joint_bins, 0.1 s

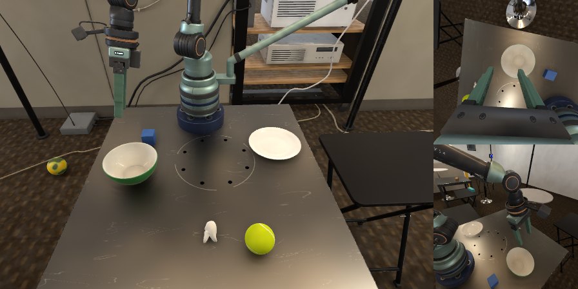R joints 32 -20 131 50 -130, 290 -179 239, 28 -17 -95, -95 -17 -25, 55. Camera 831 25 570, -77 3 -64, 4 100 0

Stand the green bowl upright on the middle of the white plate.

126 152 113 135 133 156
